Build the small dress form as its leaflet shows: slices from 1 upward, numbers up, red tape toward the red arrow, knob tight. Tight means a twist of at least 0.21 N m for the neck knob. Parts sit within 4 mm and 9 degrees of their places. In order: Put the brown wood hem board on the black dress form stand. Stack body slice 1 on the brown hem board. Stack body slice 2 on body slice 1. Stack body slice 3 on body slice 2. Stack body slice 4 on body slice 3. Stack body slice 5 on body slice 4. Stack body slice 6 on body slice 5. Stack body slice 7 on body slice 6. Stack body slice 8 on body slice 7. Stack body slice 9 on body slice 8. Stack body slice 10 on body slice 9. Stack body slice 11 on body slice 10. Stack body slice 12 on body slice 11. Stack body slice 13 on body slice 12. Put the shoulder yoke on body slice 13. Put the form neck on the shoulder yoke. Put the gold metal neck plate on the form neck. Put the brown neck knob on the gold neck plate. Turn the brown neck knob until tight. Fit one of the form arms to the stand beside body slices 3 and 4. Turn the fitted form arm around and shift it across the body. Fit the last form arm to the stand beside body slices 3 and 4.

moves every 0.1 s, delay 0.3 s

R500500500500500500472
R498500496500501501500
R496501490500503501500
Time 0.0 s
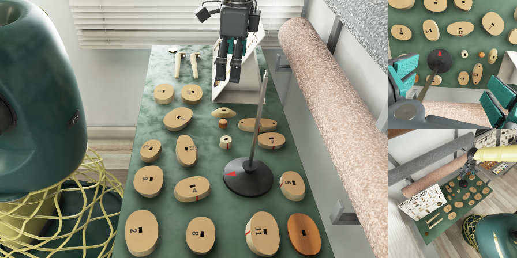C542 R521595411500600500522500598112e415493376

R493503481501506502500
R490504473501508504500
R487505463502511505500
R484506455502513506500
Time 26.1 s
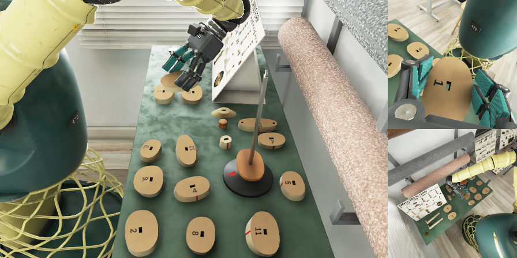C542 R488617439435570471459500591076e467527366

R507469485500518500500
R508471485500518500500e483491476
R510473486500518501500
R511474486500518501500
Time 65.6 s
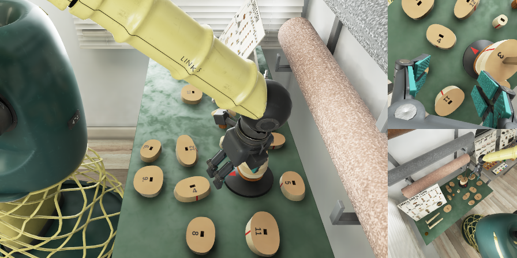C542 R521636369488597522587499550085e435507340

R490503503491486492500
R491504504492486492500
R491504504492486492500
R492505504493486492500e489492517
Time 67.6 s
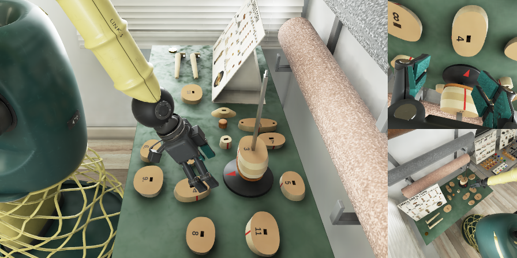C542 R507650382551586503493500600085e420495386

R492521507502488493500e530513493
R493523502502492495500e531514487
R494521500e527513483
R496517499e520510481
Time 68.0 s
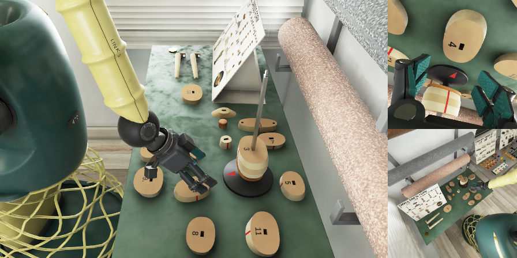C542 R504657385559579518471500596085e428499392

R498511499500500500500e513507488
R499507499
hold
hold
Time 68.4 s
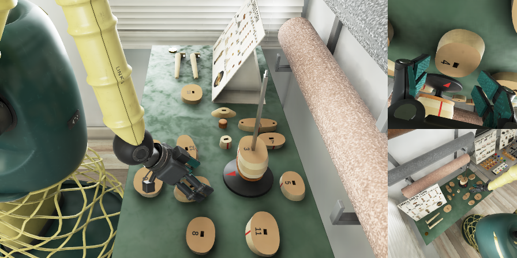C542 R502665385560577522466500594085e439504386

hold
hold
hold
hold
hold
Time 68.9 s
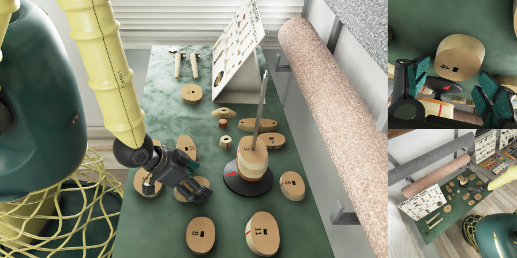C542 R502666385560577522466500594085e441505385

R500500500500500500470
hold
hold
hold
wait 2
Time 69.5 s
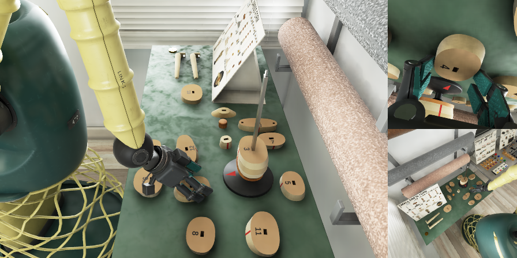C542 R502666385560577522466500594069e441505384

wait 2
R502493502
R505486503
R508475504500501500500
R511467505500504500500
R511457506500510500500
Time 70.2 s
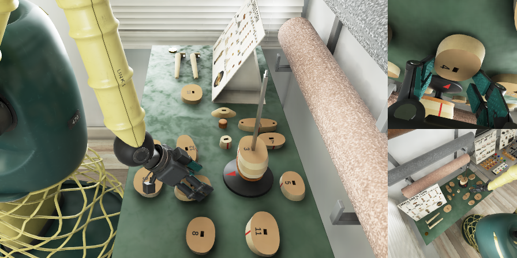C542 R503665385560577522466500594068e440505384

R509454507500514500500
R505466506500511500500
R503483503500506500500
R502493500500504500500
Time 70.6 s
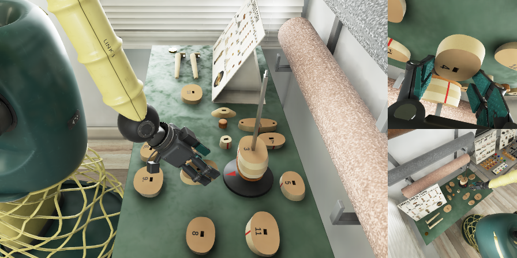C542 R507649387562577516476500597068e425497384

R501492501500503500500
R500491502500503500500
R501492501500503500500
R502493501500503499500e492498501
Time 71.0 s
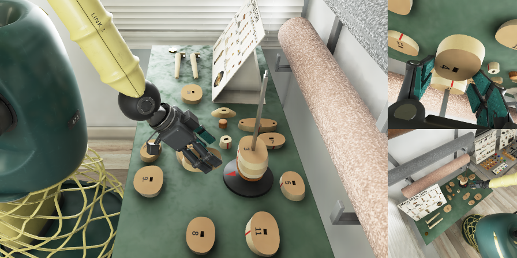C542 R508642389563577509486500599068e413493389

R501492501500504500500e492497493
R501492501500504500500e493496486
R502491500500503499500e494496480
R501492501500503500500e495497476
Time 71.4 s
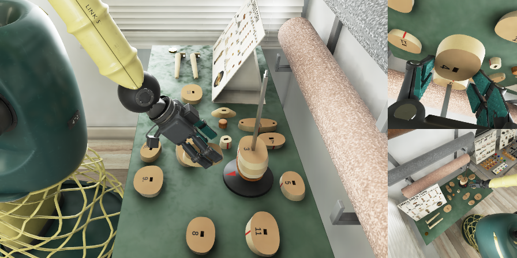C542 R509638389564576506490500600068e409492391

R500492502500503500500e495497475
R501492502500503500500e496498476
R502491501500503500500e496499476
R501492501500504500500e496499476
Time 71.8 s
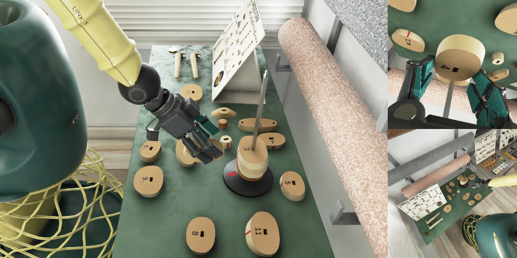C542 R509635390564576503496500600068e406490383

R500492502500504500500e497500476
R501492502500504500500e498500476
R500492501500504500500e498501477
R500492500500503500500e497501482
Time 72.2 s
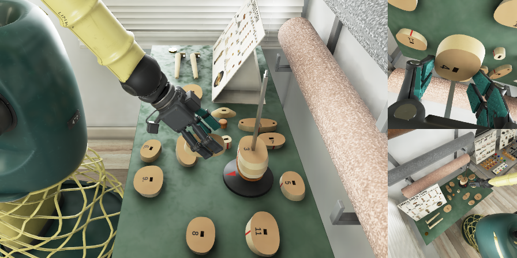C542 R510631390565576499501500600068e404490373

R501492500500503500500e496500489
R501492502500504500500e496499495
R502487502500506500500e495499493
R503477503500511500500e492500484
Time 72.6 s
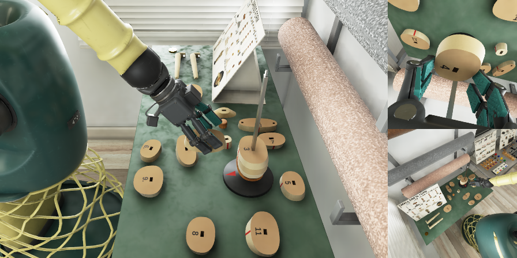C542 R510628390565576496506500600068e403490364

R504468504500515500500e492501478
R504464505500517501500e497503475
R505463505500518501500e503505474
R506463504500519500500e509507476
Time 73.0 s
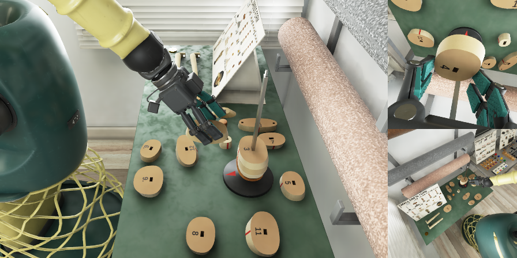C542 R511620391564576488519500598068e401490360

R506463504500519500500e513507480
R506464505500519500500e517507485
R508466504500519499500e520509489
R509468503499519499500e524510492
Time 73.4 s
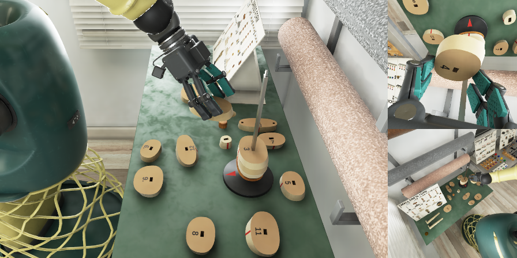C542 R513604393557577472544500590068e401492349

R510470502499520499500e527510494
R511472502499520500500e530511496
R511475502500519500500e532513497
R512478501499519499500e533514498
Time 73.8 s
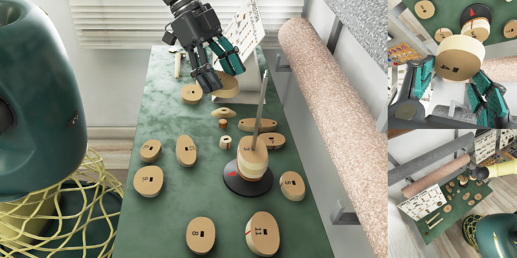C542 R515589395547577457567500574068e409495343

R513480499499520499500e528510507
R515481500499520499500e520504519
R516482500499519499500e515500526
R517486499499519499500
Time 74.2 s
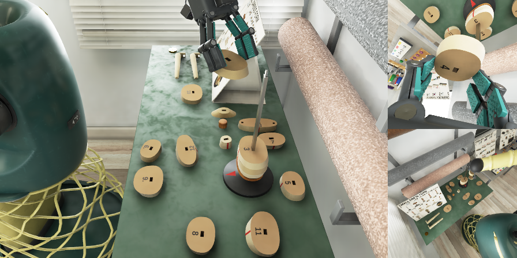C542 R520579395533577446585500552068e421501340

R519490498499519500500
R525499496499519500500e522506531
R529507495499518499500e524508531
R524514496499513499500e521509522
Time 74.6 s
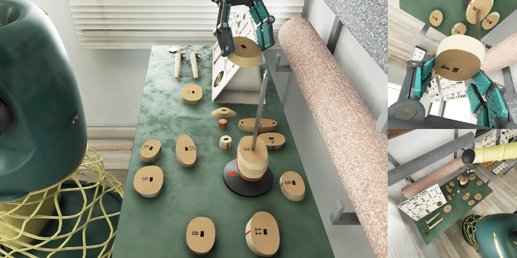C542 R526572395516577438597500525068e429502350

R514516497500507499500
R505513498
R501508499500500500500
hold
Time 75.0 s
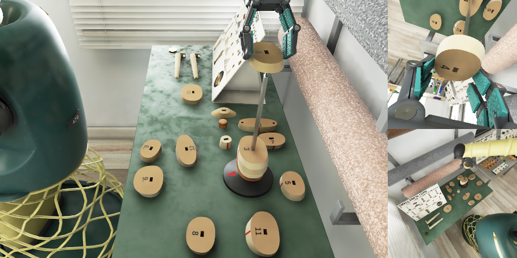C542 R537576393501577436600500502068e439505361

hold
R500500501
hold
hold
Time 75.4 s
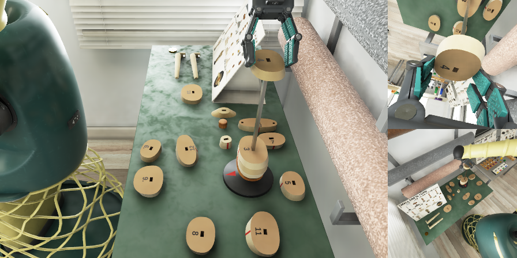C542 R538579392501577436600500501068e442507362

R500500500
hold
R501501500
hold
R500502500
R499503500
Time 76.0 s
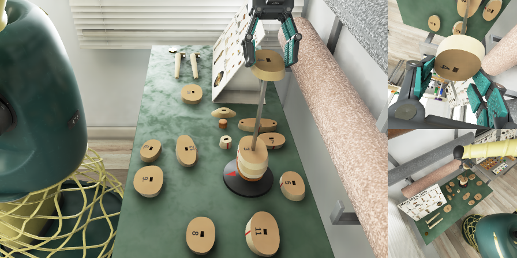C542 R538579393501577436600500502068e442507362

R499504500
R500504500
R500504500
R500504500
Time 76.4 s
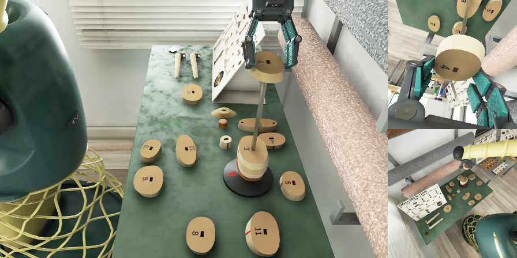C542 R538580393501577436600500502068e442507362

R500504500
R500504500
R500503500
R500503500
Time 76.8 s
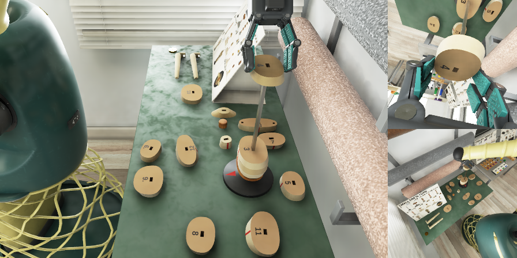C542 R538582392501577436600500502068e443507361

R500503500
R500503500
R500503500
R500503500
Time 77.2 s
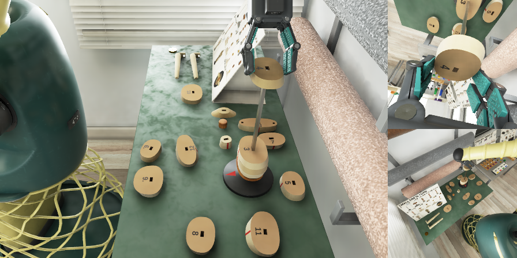C542 R538584392501577436600500502068e443508361

R500503500
R500504500
R500505500
R500505500
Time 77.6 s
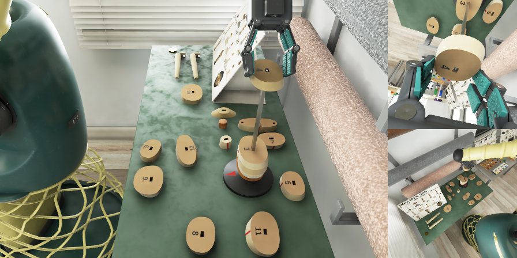C542 R538585392501577436600500502068e444508361

R499505500
R499504500
R500502500
hold
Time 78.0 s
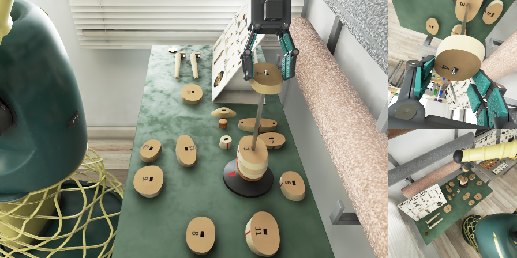C542 R538587393501577436600500502068e444508361

hold
R500503500
R500506500
R500511500
R500515500
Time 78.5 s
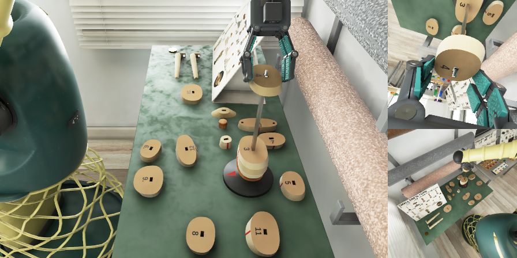C542 R538588392501577436600500502068e445509361

R500521500
R500527500e508505503
R500529500
R500528500
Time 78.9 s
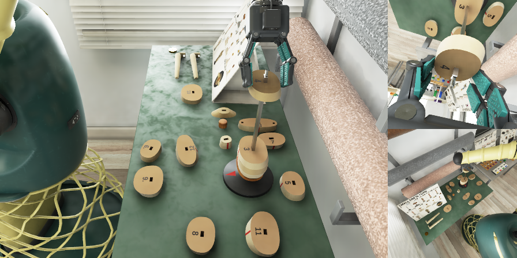C542 R538592392501577436600500501068e446510361

R500529500
R500529500
R500529500
R499529500
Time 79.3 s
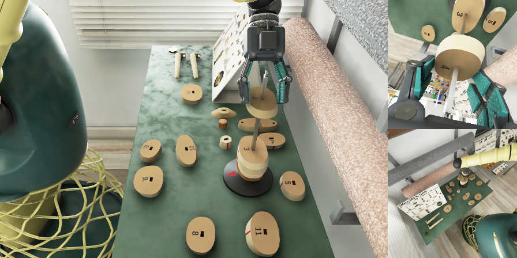C542 R538604393501577436600500502068e450512362

R500528500
R500528500e510508504
R500529500
R500528500
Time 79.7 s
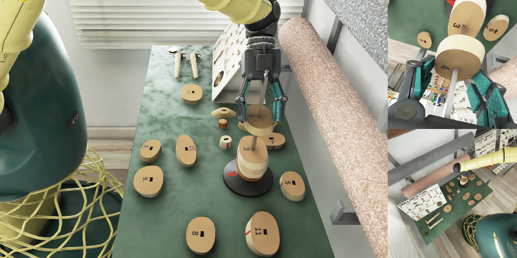C542 R538617393501577436600500502068e455516362

R500525500
R500521500
R499516500
R499512500
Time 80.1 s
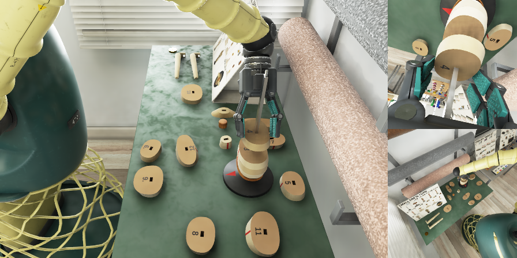C542 R538629393501577436600500501068e460520364

R500507500
R500504500
R500502500
R500502500
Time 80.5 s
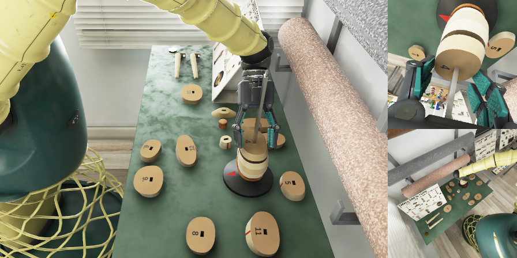C542 R538637392501577436600500502068e463523364

hold
hold
hold
R500499500500500500514
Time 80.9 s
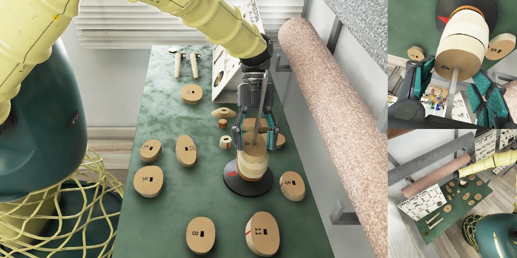C542 R538638392501577436600500502068e464524364

R500499500500500500508
hold
hold
hold
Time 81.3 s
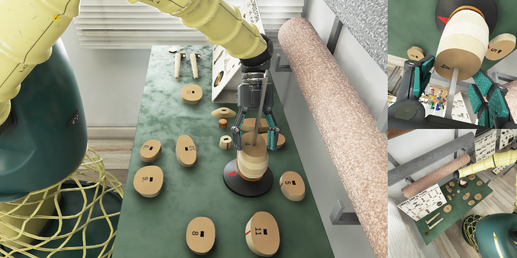C542 R538638392501577436600500502079e464524364

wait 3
R500498507
R500495515
R499491525
R497488532e498497521
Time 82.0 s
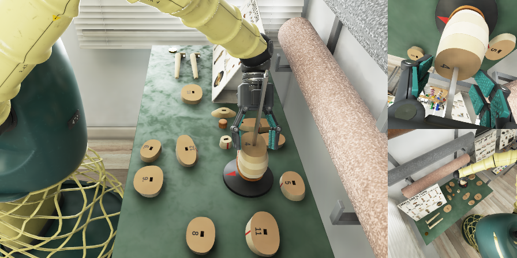C542 R538638392501577436600500502077e464524364

R488484536504500500500e492492513
R477482535509500500500e486487498
R464482520514500500500
R457485506517501500500
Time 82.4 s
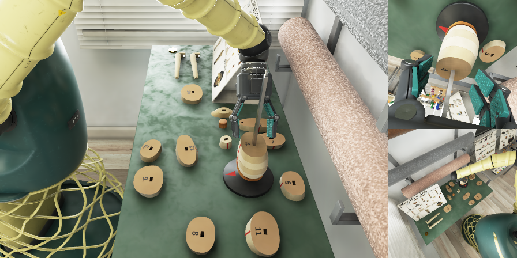C542 R537635402501577436600500502077e464524370

R456489493519501501500
R460492486520501501500
R467495480520500501500
R474496474520500501500e472507426
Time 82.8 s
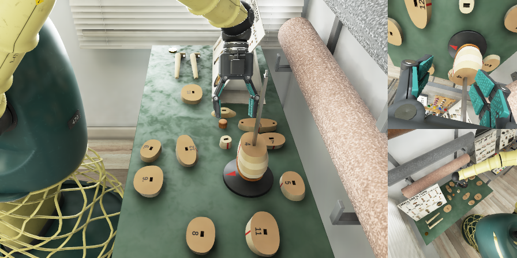C542 R524628412502587450600499501077e455517362

R481499469520500502500
R486501464519501502500
R490503459519501501500
R494503458519500501500
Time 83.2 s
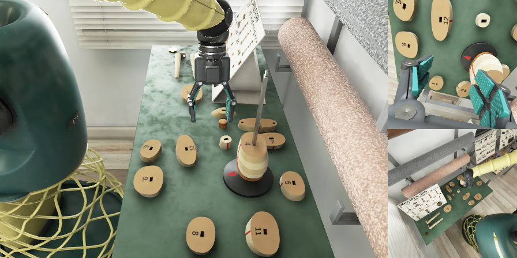C542 R510625404502597477600499501077e443516332

R498504457519500501500
R503506457519500501500
R509506459519500500500
R516507462518500500500
